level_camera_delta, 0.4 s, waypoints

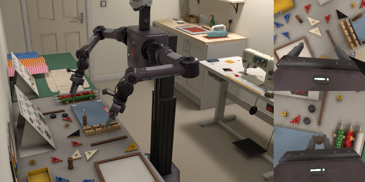R -441 873 1916, -35 89 -29, -64 0 77, 26. L -135 783 1372, -42 91 5, 13 0 99, 110. Base. Camera 997, 1 41 91, 100 -1 0

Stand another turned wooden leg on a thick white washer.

R500554501499500500474 L500500500500500500500 B500500500
